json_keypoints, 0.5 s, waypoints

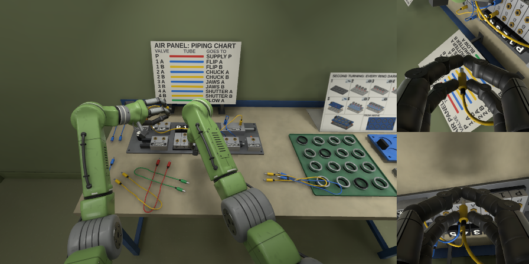R 636 -9 118, 27 -5 -96, 16 99 -1, 0, tips 19 -7 146, 18 5 146, -18 13 147, -18 -12 147. L 663 126 284, 61 -68 -41, 6 56 -83, 0, tips 18 7 146, 18 -6 146, -18 -12 147, -18 12 147. Base. Head 0 46. Camera 115 1 741, 70 0 -72, 0 -100 0
{"right": {"points": [602.7, -3.2, 233.3, 633.9, -19.2, 118.1, 637.1, 0.5, 118.0], "thumb": [18.5, -7.3, 146.1], "index": [18.4, 5.3, 145.8], "middle": [-18.4, 12.8, 146.9], "ring": [-18.4, -11.6, 147.3]}, "left": {"points": [590.7, 207.8, 333.8, 664.0, 131.8, 275.8, 662.8, 120.7, 292.4], "thumb": [18.4, 6.5, 146.2], "index": [18.4, -6.2, 146.2], "middle": [-18.4, -12.0, 146.9], "ring": [-18.4, 12.1, 147.3]}, "base": [0.0, 0.0, 0.000], "head": [0.000, 0.798]}

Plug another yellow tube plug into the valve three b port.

{"right": {"points": [604.9, 8.6, 240.6, 633.6, -9.4, 125.0, 638.6, 10.0, 125.0], "thumb": [18.5, -4.4, 144.0], "index": [18.4, -0.3, 143.3], "middle": [-18.4, 4.1, 143.8], "ring": [-18.4, -3.0, 143.5]}, "left": {"points": [595.3, 223.8, 325.6, 670.1, 166.5, 250.7, 667.7, 150.9, 262.9], "thumb": [18.4, 3.7, 145.0], "index": [18.4, -1.5, 144.1], "middle": [-18.4, -3.8, 143.9], "ring": [-18.4, 2.1, 143.3]}, "base": [0.5, 0.0, 0.000]}
